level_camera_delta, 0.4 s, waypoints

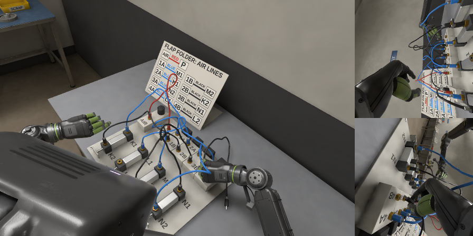R 141 729 464, -21 59 78, -96 0 -26, 2, tips 16 33 124, 16 57 125, 7 45 63, -10 43 56, -22 42 51. L -237 620 566, 56 35 75, -80 47 38, 17, tips 15 -24 125, 15 -70 125, 7 -44 74, -10 -40 66, -21 -39 59. Base. Camera 826, 4 71 70, 100 -6 0

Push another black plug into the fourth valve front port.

R499502504500500500498t500513495i503486495r500499500l501499501 L500500500500500500501t500500500i500500500r500500500l500500500 B500500500
